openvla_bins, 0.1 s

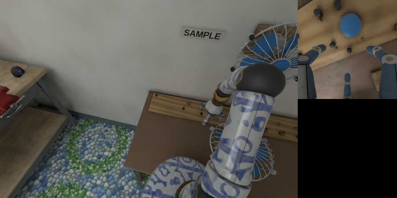R 366 113 850, 0 63 77, 37 72 -59, 108, tips 0 -67 147, 53 31 147, -50 29 146. Base. Camera 1548, 0 -62 -78

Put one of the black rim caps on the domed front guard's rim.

128 129 129 128 128 128 161 128 130 128 126 127 128 131 126 128 128 128 128
